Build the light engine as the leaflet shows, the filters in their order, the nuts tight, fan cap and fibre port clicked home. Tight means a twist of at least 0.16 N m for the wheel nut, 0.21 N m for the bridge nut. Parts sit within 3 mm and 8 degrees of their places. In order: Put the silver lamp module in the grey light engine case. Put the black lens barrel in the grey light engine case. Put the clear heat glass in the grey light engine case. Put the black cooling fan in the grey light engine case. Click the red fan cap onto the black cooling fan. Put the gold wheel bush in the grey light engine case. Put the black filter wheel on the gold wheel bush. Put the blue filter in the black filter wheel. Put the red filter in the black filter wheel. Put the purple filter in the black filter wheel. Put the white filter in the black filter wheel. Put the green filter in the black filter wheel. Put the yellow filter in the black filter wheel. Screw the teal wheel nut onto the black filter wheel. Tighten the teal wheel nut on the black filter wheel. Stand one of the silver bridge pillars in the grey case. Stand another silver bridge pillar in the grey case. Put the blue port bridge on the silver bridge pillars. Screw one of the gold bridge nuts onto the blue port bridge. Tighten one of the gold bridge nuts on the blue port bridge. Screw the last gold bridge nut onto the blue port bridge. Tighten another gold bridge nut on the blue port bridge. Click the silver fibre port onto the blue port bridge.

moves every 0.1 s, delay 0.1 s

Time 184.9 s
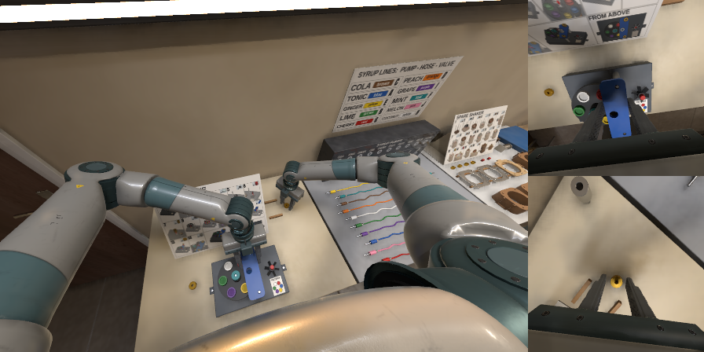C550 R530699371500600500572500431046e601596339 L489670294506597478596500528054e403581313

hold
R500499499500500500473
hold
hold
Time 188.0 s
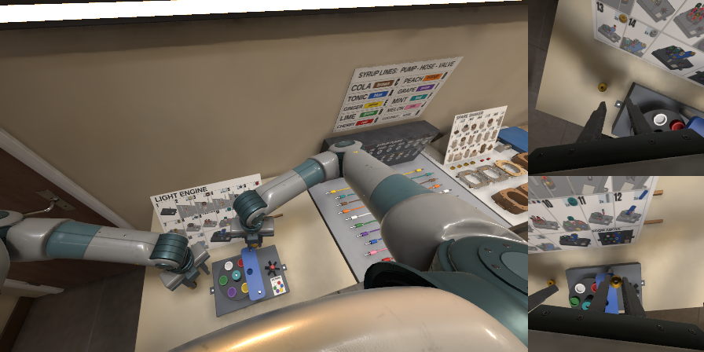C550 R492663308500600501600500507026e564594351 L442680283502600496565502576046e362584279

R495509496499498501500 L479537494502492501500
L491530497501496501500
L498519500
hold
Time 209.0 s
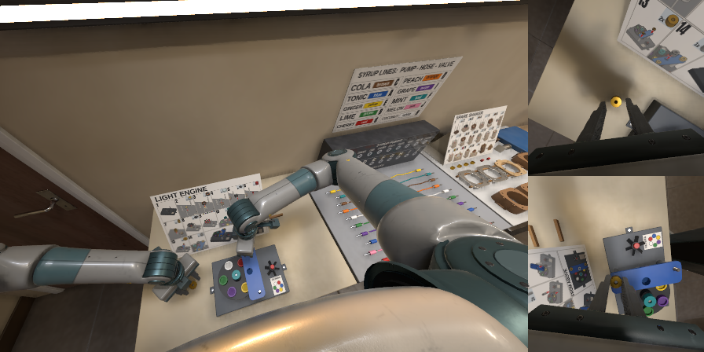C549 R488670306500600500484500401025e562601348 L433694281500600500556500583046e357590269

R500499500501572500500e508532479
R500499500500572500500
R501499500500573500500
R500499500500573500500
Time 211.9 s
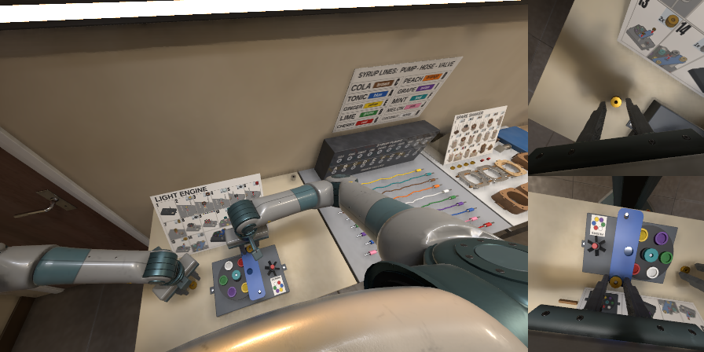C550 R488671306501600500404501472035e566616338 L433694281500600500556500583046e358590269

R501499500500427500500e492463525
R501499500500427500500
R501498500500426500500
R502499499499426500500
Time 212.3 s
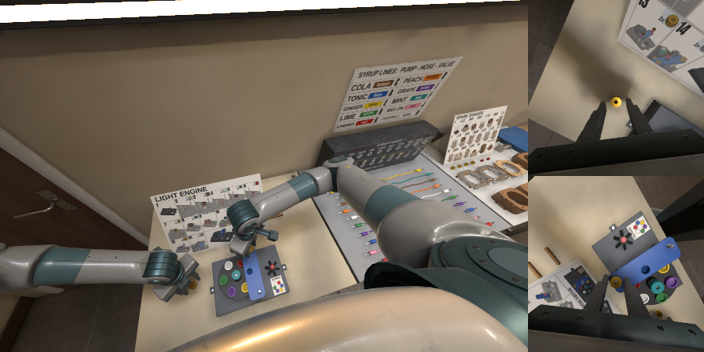C550 R488671306501600501465501406035e563604345 L433694281500600500556500583046e358590269

R502499499499426500500
R502499499499427500500e487463517
R501498499499426500500
R501499499500426500500
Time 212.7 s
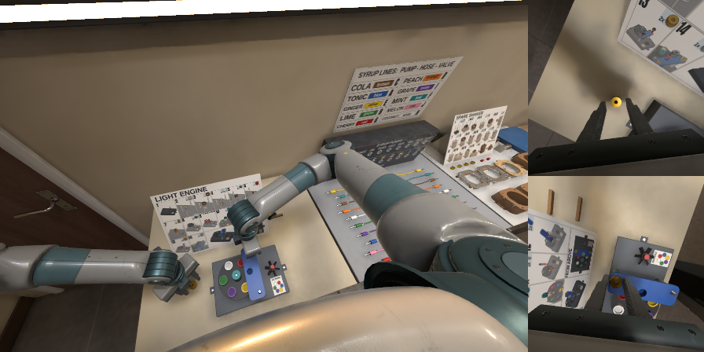C550 R488671306500600501545501411035e559593351 L433694281500600500556500583046e358590269

R500499499500426500500
R501499500500426500500e482462511
R501499500500426500500
R501499500500427500500
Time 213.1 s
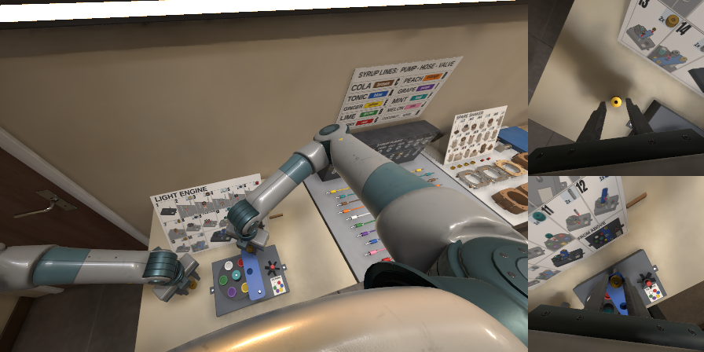C550 R488671306500600501596501472035e553582355 L433694281500600500556500583046e358590269

R501499499500427499500
R501499499500426499500e475461506
R501499499500426499500
R501499499500426500500
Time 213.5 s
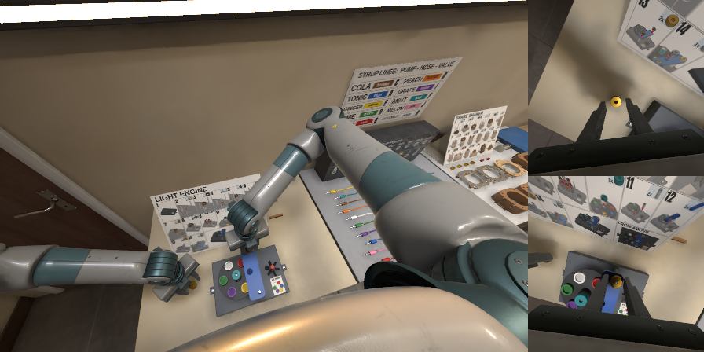C550 R488671306499600501586500551035e546570358 L433694281500600500556500583046e358590269

R501499499500426500500
R502498499500426500500e471461498
R502498499500426500500
R502499500500427499500
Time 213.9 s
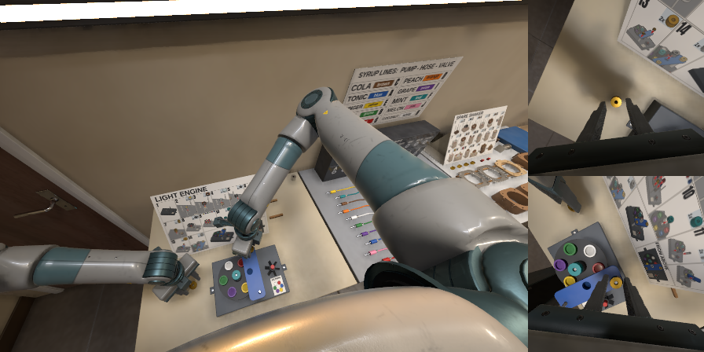C550 R488671306499600500521500598035e538558358 L433694281500600500556500583046e358590269

R502499500500441499500e470466493
R502499500500463500500
hold
R502500499500494500483
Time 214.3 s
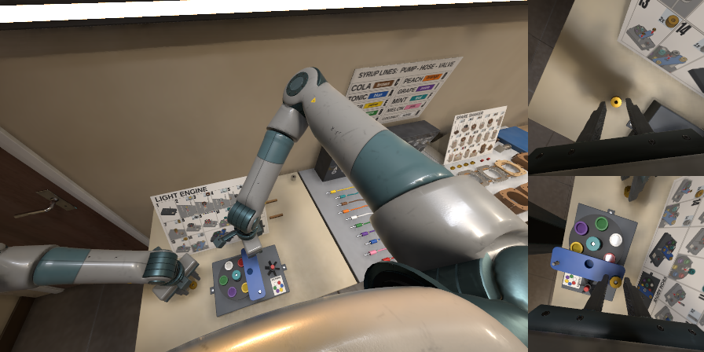C550 R489671306500600500455500589035e528548356 L433694281500600500556500583046e358591269

hold
hold
hold
hold
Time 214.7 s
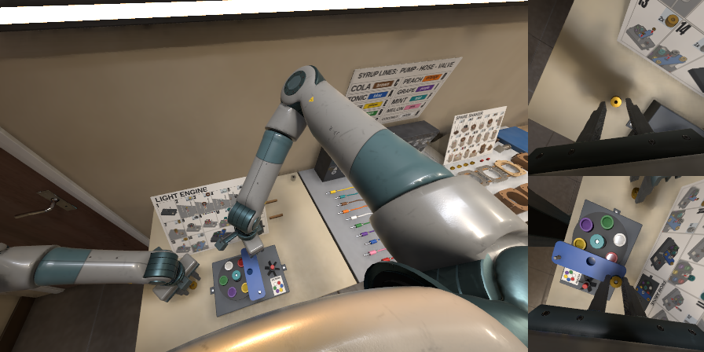C550 R489671306500600500450500586026e527547356 L433695281500600500556500583046e358591269

R501499499500514500500
R500499499500537500490e530529508
R501499499500557500500
R501499500500568501500
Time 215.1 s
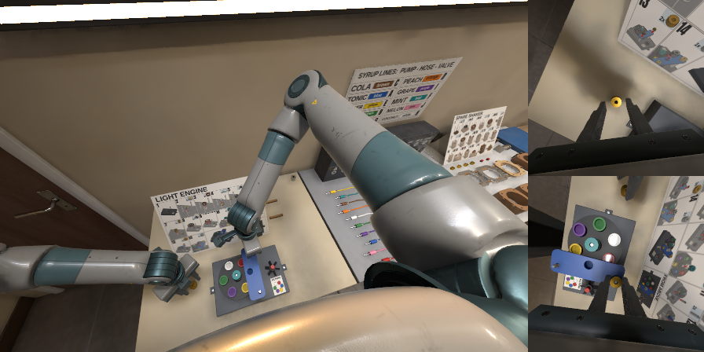C550 R489671306501600500470501595025e530550357 L433695281500600500556500583046e358591269

R502499500500573501500
R502499500500574501500
R501499500500575501500
R501499500500574500500
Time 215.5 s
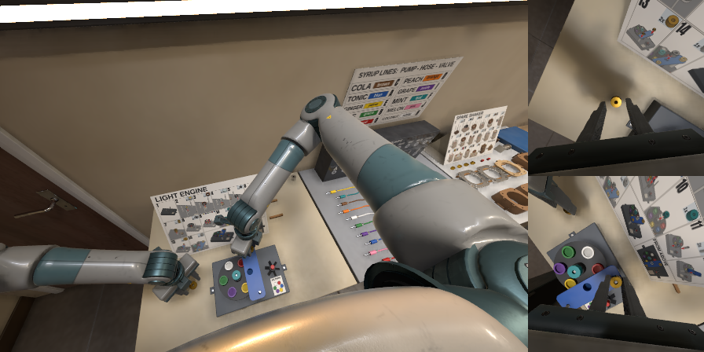C550 R489671306500600500547500588025e542564358 L433694281500600500556500583046e358590269

R501499500500575500500
R501499500500575500500
R501499500501575500500
R501499500501574500500e520534491
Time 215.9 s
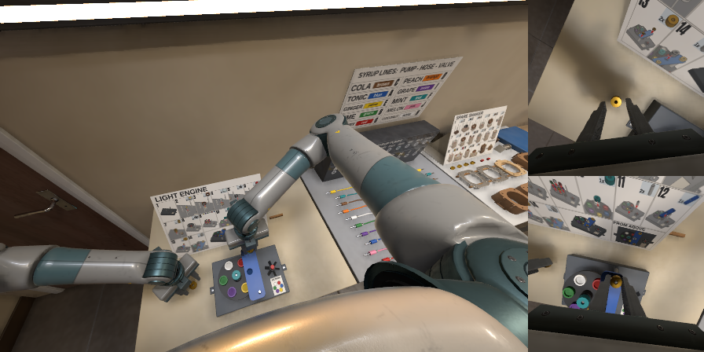C550 R488671306500600500597500525025e551577357 L433694281500600500556500583046e358590269

R501499499501574500500
R501499500501574500500
R501499500501575500500
R501499499500575500500e516533486
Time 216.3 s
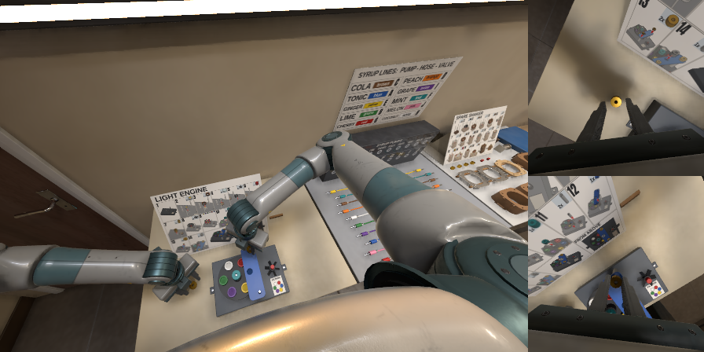C550 R488671306500600500584500446025e557588353 L433694281500600500556500583046e358590269

R501499500500574500500e512525489
R501499500501571500500
R501499500501570500500
R501499500501571500500e510529483
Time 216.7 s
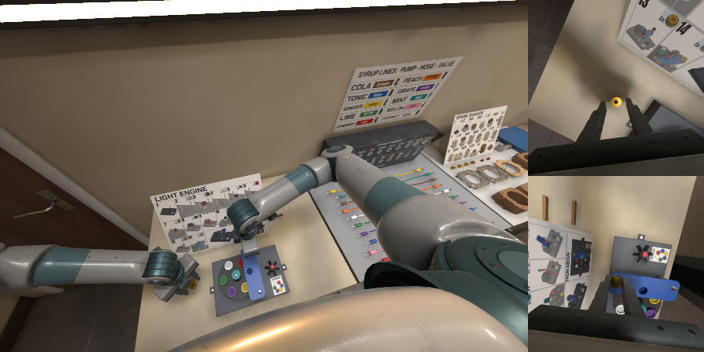C550 R488670306501600500518500402025e561598349 L433694281500600500556500583046e357590269

R501499500501573500500
R501499500501574500500
R501499500501575500500
R500498500501575500500
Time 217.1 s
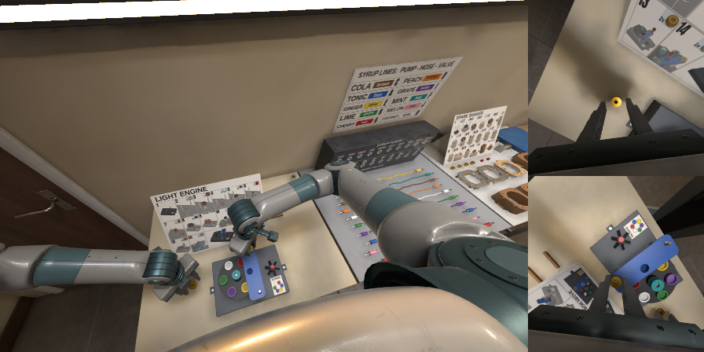C550 R488671306500600500442500419025e564608343 L433694281500600500556500583046e358590269

R501498500501575500500e505533474
R501498500500574500500
R501498500500574500500
R501498500500574500500
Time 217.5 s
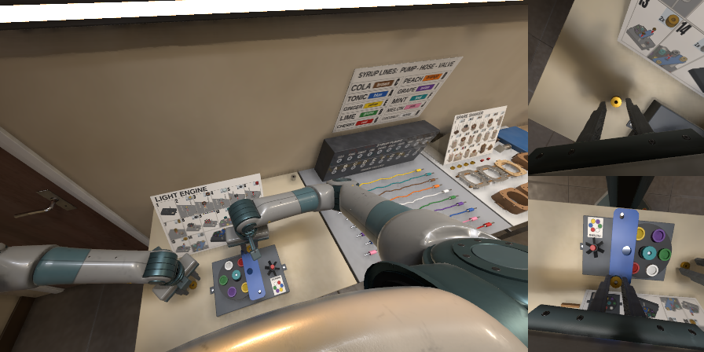C550 R489671306500600499401500488025e567619334 L433694281500600500556500583046e358590269

R501498500500575500500
R501499500500575500500e497531466
R501499500500564500500e497521476
R501499500500542500500
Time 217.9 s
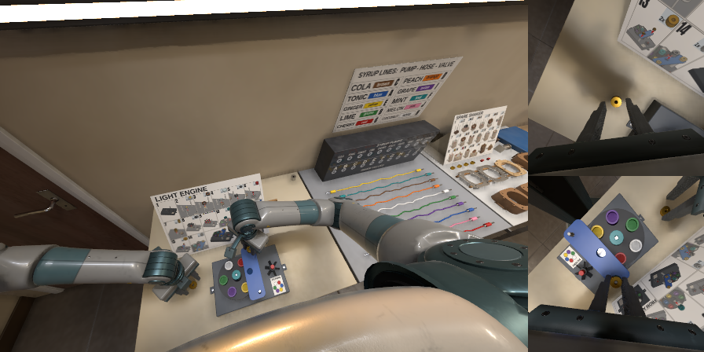C549 R488671306500600499424500565025e567631323 L433694281500600500556500583046e358590269

hold
R501499500500508500500
hold
hold
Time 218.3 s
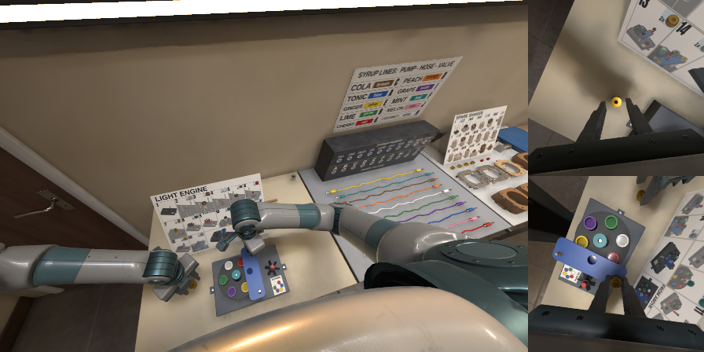C549 R488671306499600499444500583025e567634320 L433694281500600500556500583046e358590269

hold
R501499500500500500500
hold
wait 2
R501499499500499500515
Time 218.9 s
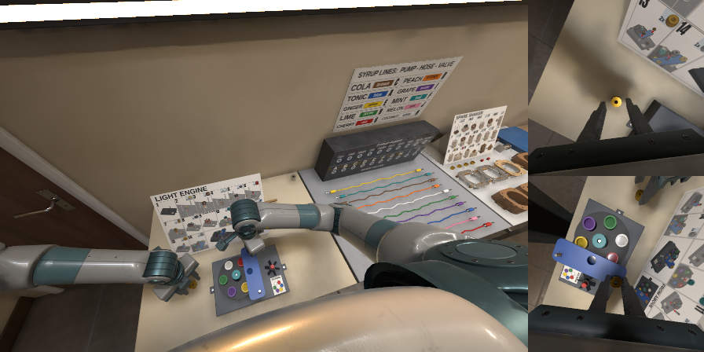C549 R488671306499600499445500584025e567634319 L433694281500600500556500583046e358590269

R501499499500499500510
R501500498
R501500498
R501500498500499500500
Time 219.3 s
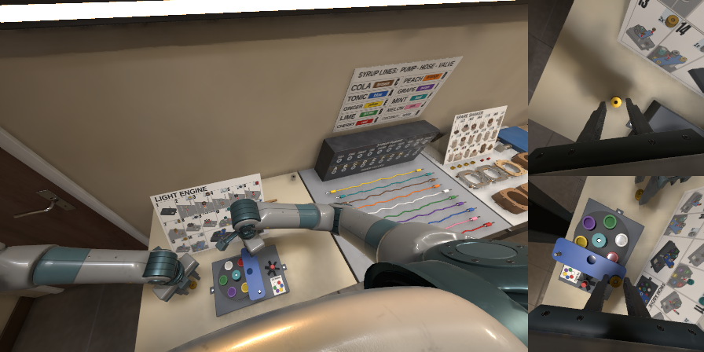C550 R488670306500600499445500583035e567634319 L433694281500600500556500583046e358590269

R501499499500484500500
R501499499500463500500
R502499500500444500500
R502499500500435500500
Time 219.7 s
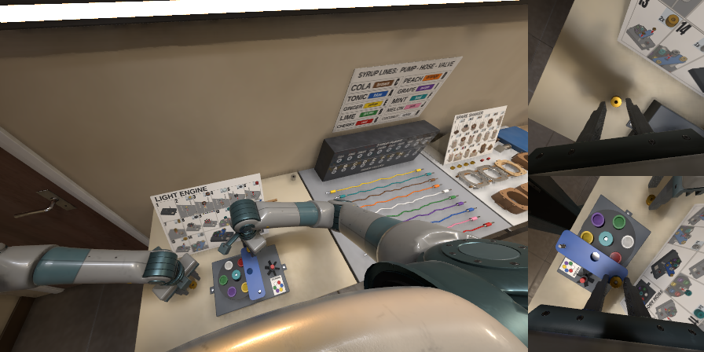C549 R488671306500600500428500569035e567632322 L433694281500600500556500583046e358590269

R502499500500431500500
R501499499500430500500
R501499499500430500500
R501498499500430500500e496463531
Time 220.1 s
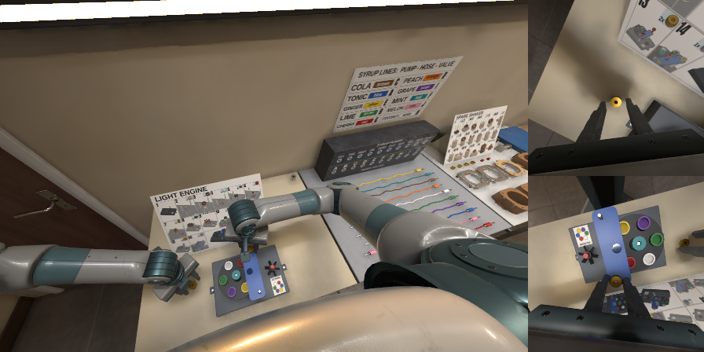C550 R488671306501600500400501500035e566622332 L433694281500600500556500583046e358590269

R501498499499430500500
R501499500499429500500
R501499500499429500500
R501499499499430500500
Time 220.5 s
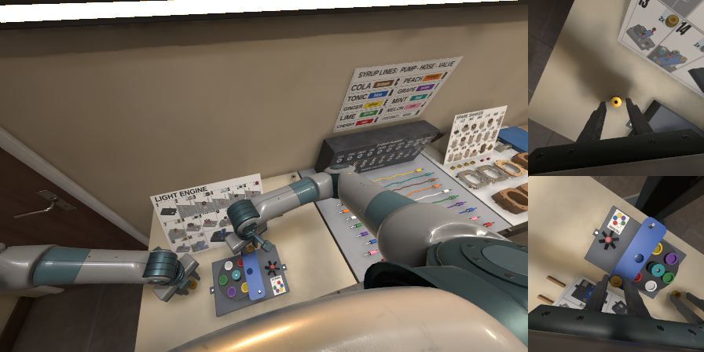C550 R488671306501600500429501429035e564611341 L433694281500600500556500583046e358590269

R501499499499430500500
R501499499500430500500e490465520
R501499499500430500500
R501499499500429500500
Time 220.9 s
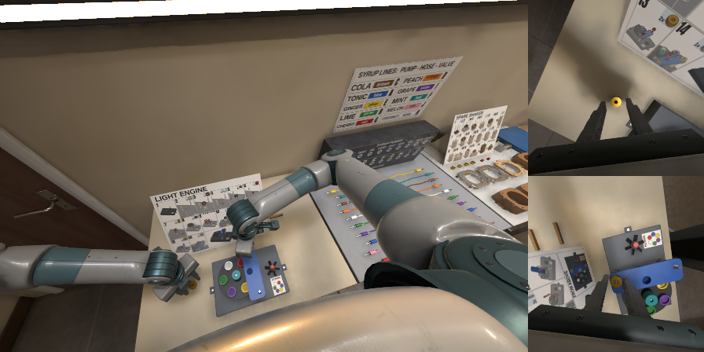C550 R488671306501600501500501400035e561600348 L433694281500600500556500583046e358590269

R501499499499429500500
R501499499499429500500
R501499499499430500500e486464514
R502499499500431500500
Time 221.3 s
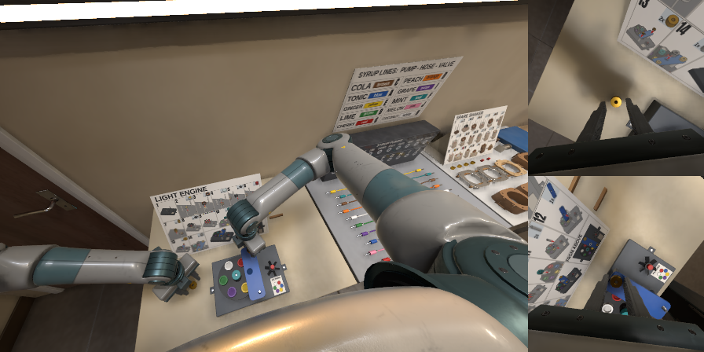C550 R488671306500600501571500429035e557590353 L433694281500600500556500583046e358590269

R502499500500445500500
hold
R501499499500485500500
R501499499500495500483
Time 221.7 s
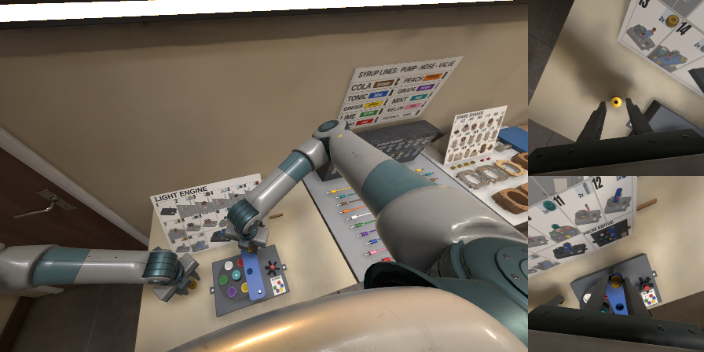C550 R488670306500600501597501476035e553580356 L433694281500600500556500583046e358590269

hold
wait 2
R501499499500501500500
R501499499500515500490
R501499500500535500500
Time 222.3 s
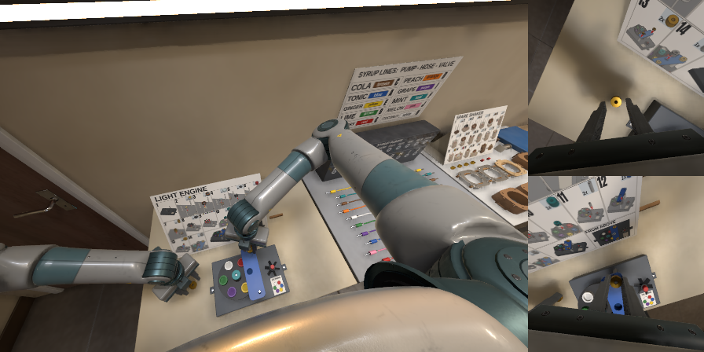C550 R488670306500600501598500480025e553580356 L433694281500600500556500583046e358590269

R501499500500553500500e513523493
R501499500500563500500
R501499500500566500500
R500499500500568500500
